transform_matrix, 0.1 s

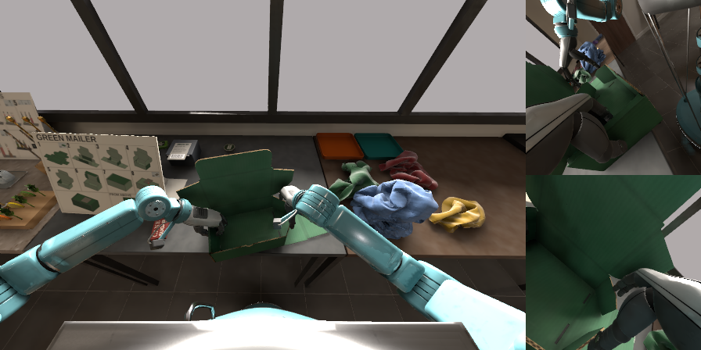R 412 -80 939, 0 0 -100, 98 19 0, 91, tips 15 -5 125, 21 101 125, 4 100 125. L 355 160 897, 0 0 -100, -24 97 0, 15, tips 15 -28 124, 21 -58 125, 4 -58 124. Base. Head 0 49. Camera 118 0 1452, 66 0 -75, 0 -100 0
right matrix: -0.193 0.981 -0.003 0.412 0.981 0.193 -0.004 -0.080 -0.003 -0.004 -1.000 0.939; gripper: 0.091; thumb: 0.015 -0.005 0.125; index: 0.021 0.101 0.125; middle: 0.004 0.100 0.125
left matrix: -0.972 -0.236 -0.001 0.355 -0.236 0.972 0.003 0.160 0.001 0.004 -1.000 0.897; gripper: 0.015; thumb: 0.015 -0.028 0.124; index: 0.021 -0.058 0.125; middle: 0.004 -0.058 0.124
base: 0.000 0.000 0.000
head: 0.002 0.850

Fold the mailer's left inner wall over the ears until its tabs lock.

right matrix: -0.193 0.981 -0.023 0.411 0.981 0.193 -0.011 -0.080 -0.006 -0.024 -1.000 0.934; gripper: 0.090; thumb: 0.015 -0.004 0.125; index: 0.021 0.098 0.125; middle: 0.004 0.099 0.125
left matrix: -0.972 -0.236 -0.002 0.355 -0.236 0.972 0.003 0.160 0.001 0.004 -1.000 0.896; gripper: 0.040; thumb: 0.015 -0.017 0.124; index: 0.021 -0.076 0.124; middle: 0.004 -0.074 0.124
head: 0.004 0.849
